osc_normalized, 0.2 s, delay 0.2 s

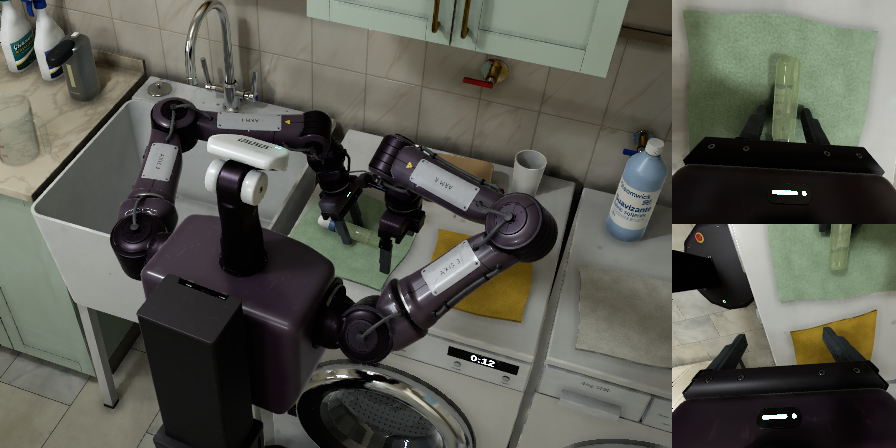R 379 -166 141, 0 0 -100, 100 -6 0, 110. L 498 -19 20, -2 -34 -94, -100 5 0, 50. Base. Camera -737 -508 1361, 65 28 -70, 41 -91 1

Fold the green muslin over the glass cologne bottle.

[0.007, 0.012, -0.016, 0.000, 0.000, 0.000, -0.27, 0.001, 0.002, 0.040, 0.000, 0.000, 0.000, -0.18, 0.000, 0.000, 0.000]
